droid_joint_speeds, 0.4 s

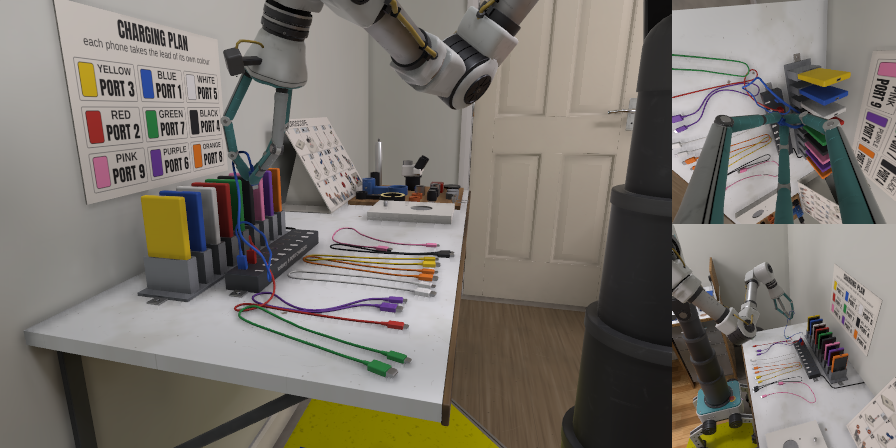R joints 35 14 -67 110 12 -111 108, 532 -16 199, 39 -19 -90, 66 -63 42, 0, tips 0 -11 198, 3 3 200, -4 2 199. Torso joints 520. Base. Camera 214 562 286, 30 -92 -25, -95 -30 -2

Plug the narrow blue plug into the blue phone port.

[0.40, -0.23, -0.03, -0.47, 0.35, -0.10, 0.70, 0.66, 0.000, 0.009, -0.006, -0.012, -0.006, -0.011, 0.010, -0.006, -0.010, 0.000, 0.000, 0.000, 0.000]
